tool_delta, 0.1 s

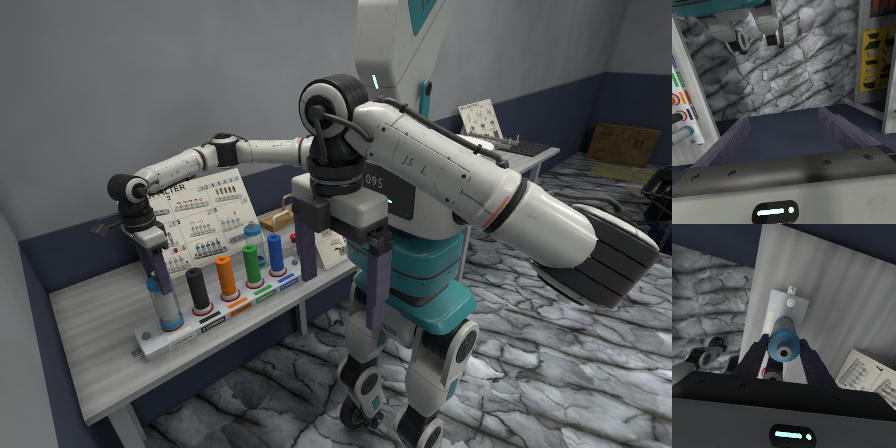R -459 548 710, 0 100 0, -76 0 65, 57. L -4 330 398, 0 100 0, 67 0 -74, 128. Base. Camera 1516, -1 48 88, 100 2 0

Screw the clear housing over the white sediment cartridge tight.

R501500500500500524497 L500500500 B500500500
